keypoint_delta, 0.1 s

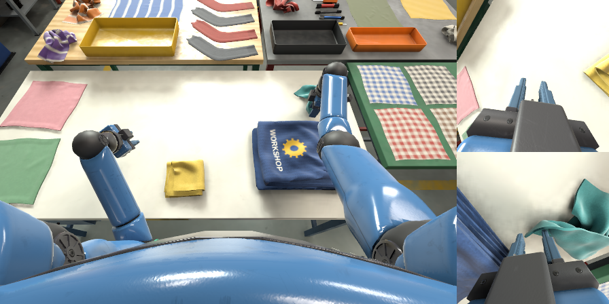R 375 719 593, 5 99 10, 23 -11 97, 38. L -348 633 393, -1 81 59, 58 48 -66, 29. Base. Head 0 62. Camera 1562, 0 88 47, 100 0 0

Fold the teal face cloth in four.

R501510498499501496501500505 L500500500 B500500500
